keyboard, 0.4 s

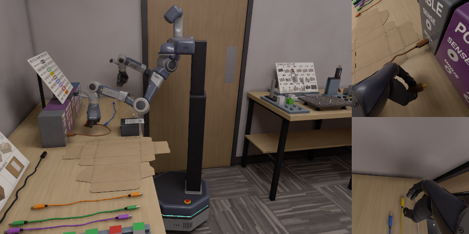R -472 523 2171, -28 92 -28, 22 34 91, 28, tips 15 25 124, 24 69 125, 6 68 125, -10 40 66, -21 39 59. L -513 609 1476, -27 89 36, -26 -42 87, 14, tips 14 -23 125, 24 -51 126, 8 -53 127, -11 -43 56, -22 -42 51. Base. Camera 667, 1 35 94, 100 -2 0

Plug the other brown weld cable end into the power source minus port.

L> a11 f1 s5 q1 x14
